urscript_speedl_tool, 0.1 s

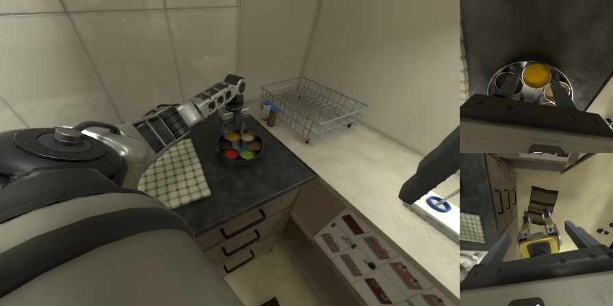R 204 125 46, 0 100 0, 70 0 -72, 110. L 16 444 592, 0 100 1, 90 0 44, 63. Base. Head 46 43. Camera 1363, 0 68 73, 100 0 0

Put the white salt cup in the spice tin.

speedl(in_tool([0.000, 0.000, 0.000, 0.00, 0.00, 0.00]), a=5) # right
rq_move(0) # right
speedl(in_tool([-0.004, -0.013, -0.100, 0.00, 0.00, 0.00]), a=5) # left
rq_move(86) # left
set_base([0.000, 0.000, 0.00])
set_head([0.00, 0.00])
